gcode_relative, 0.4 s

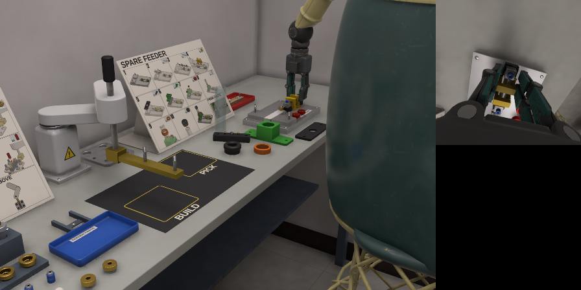R 581 -687 913, 0 0 -100, -100 3 0, 35. Base. Camera -132 960 1449, 50 -78 -38, -84 -54 0

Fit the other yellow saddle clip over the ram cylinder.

G91 G1 X-0.8 Y0.3 Z-2.9 A0.0 B0.0 C0.0 S24.0
